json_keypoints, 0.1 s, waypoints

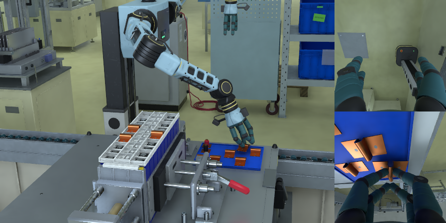R 528 -380 45, 46 -8 -88, 16 99 0, 6, tips 19 -10 130, 19 12 130, -19 5 130, -19 -6 130. L 371 342 337, 0 0 -100, 0 -100 0, 112, tips 19 66 131, 19 -66 131, -19 -66 131, -19 66 131. Base. Camera 666 -2009 734, -25 91 -33, 97 25 -3
{"right": {"points": [472.1, -371.0, 151.1, 525.6, -393.3, 45.2, 529.7, -367.4, 45.1], "thumb": [18.5, -10.3, 130.4], "index": [18.6, 12.0, 130.1], "middle": [-18.6, 4.9, 130.3], "ring": [-18.6, -6.4, 130.3]}, "left": {"points": [370.9, 342.4, 457.2, 370.7, 276.5, 337.2, 370.6, 408.2, 337.1], "thumb": [18.6, 66.1, 131.0], "index": [18.6, -66.2, 131.0], "middle": [-18.6, -66.2, 131.0], "ring": [-18.6, 66.1, 131.0]}, "base": [0.0, 0.0, 0.000]}

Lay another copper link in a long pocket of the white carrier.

{"right": {"points": [441.3, -401.9, 217.7, 495.2, -421.6, 111.8, 498.5, -401.9, 111.8], "thumb": [18.6, -2.6, 127.3], "index": [18.6, 0.6, 125.5], "middle": [-18.6, -7.0, 124.5], "ring": [-18.6, 4.8, 125.0]}, "left": {"points": [370.6, 342.5, 457.2, 370.6, 276.6, 337.2, 370.5, 408.3, 337.1]}, "base": [0.0, -0.1, 0.001]}
